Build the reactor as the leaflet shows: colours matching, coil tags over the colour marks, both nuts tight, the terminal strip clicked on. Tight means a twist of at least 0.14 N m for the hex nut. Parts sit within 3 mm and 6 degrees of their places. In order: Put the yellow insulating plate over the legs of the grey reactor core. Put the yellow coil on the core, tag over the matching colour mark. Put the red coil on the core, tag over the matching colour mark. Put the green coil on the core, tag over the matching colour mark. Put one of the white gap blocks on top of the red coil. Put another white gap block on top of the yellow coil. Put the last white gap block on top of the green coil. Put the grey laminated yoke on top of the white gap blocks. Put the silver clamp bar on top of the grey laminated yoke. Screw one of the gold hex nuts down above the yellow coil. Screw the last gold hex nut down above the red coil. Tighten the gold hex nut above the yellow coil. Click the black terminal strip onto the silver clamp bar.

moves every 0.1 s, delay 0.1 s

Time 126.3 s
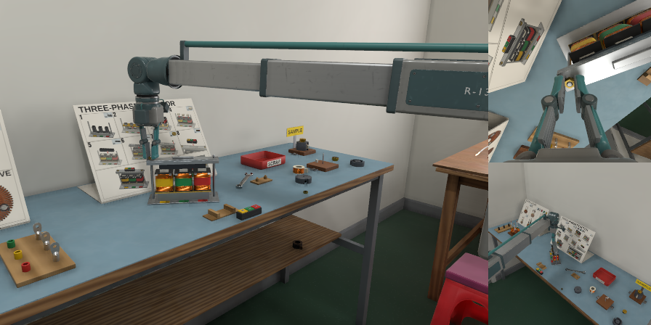C516 R436565495500600499591499459012e457509483

R498499501500572501500
R498500500501572501500
R498500500501573500500
R498500500500573500500
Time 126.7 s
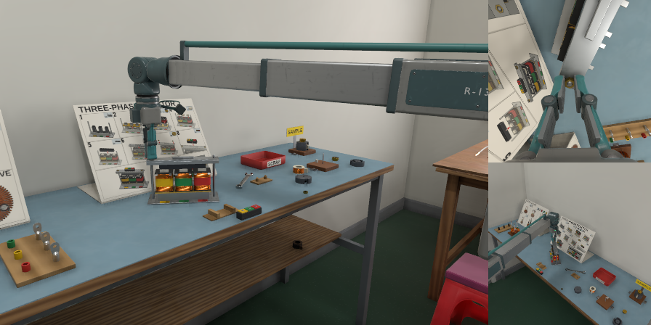C516 R436565495499600500534500406012e458509483

R498500500500573501500
R498500500500572501500
R499500500500572501500
R499501499500572501500
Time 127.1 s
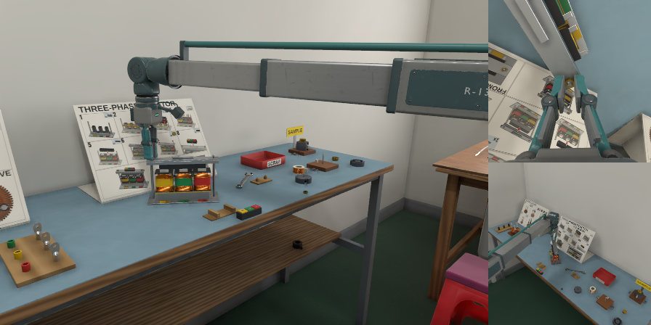C516 R436566495500600500456500410012e457509483

R499500499500573501500
R499500499500573501500
R499500499500573500500
R499500498500572500500
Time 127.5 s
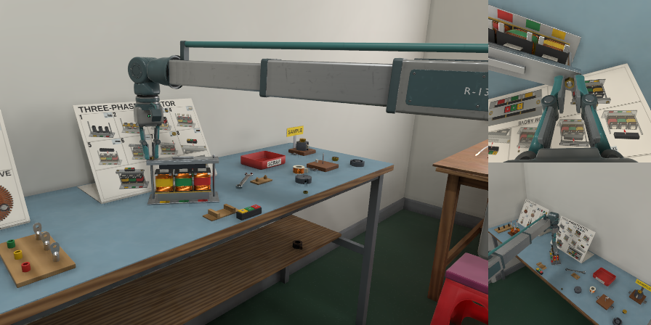C516 R436566496500600501405500470012e458509483

R499500498500572500500
R499500499500572501500
R499500499500573501500
R499500499500573501500
